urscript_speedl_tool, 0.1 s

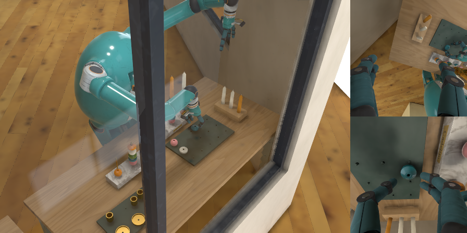R 117 1366 1481, 15 98 15, -74 1 68, 48, tips 0 -33 146, 12 32 147, -12 32 147. L 277 1037 1753, 0 100 0, -44 0 -90, 126, tips 0 75 145, 12 -74 147, -12 -74 147. Base. Camera 1432, 1 67 75, 100 -1 0

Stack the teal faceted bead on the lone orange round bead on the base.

speedl(in_tool([0.004, 0.000, 0.021, 0.00, 0.00, 0.00]), a=5) # right
rq_move(157) # right
set_thumb([0.000, 0.000, 0.000]) # right
set_index([0.000, 0.000, 0.000]) # right
set_middle([0.000, 0.000, 0.000]) # right
speedl(in_tool([0.000, 0.000, 0.000, 0.00, 0.00, 0.00]), a=5) # left
rq_move(0) # left
set_thumb([0.000, 0.000, 0.000]) # left
set_index([0.000, 0.000, 0.000]) # left
set_middle([0.000, 0.000, 0.000]) # left
set_base([0.000, 0.000, 0.00])
